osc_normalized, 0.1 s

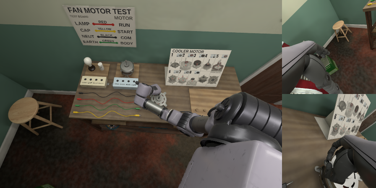R 347 -450 75, 2 0 -100, -39 -92 -1, 0, tips 14 35 108, 21 54 109, 5 45 63, -12 43 56, -28 40 51. L 265 414 197, 0 0 -100, -99 -14 0, 96, tips 15 12 123, 26 -105 124, 5 -106 125, -16 -106 122, -40 -102 103. Base. Head -57 65. Camera 193 -51 953, 23 -35 -91, -84 -54 0

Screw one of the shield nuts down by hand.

[-0.002, 0.005, 0.000, -0.007, 0.000, -0.316, 1.00, -0.001, -0.007, 0.007, 0.006, 0.010, 0.009, 0.000, 0.000, 0.000, 0.000, 0.000, 0.000, 0.000, 0.000, 0.000, 0.000, 0.000, 0.000, 0.000, 0.000, 0.000, -1.00, 0.000, 0.000, 0.000, 0.000, 0.000, 0.000, 0.000, 0.000, 0.000, 0.000, 0.000, 0.000, 0.000, 0.000, 0.000, 0.000, 0.000, 0.000, 0.000, 0.000]
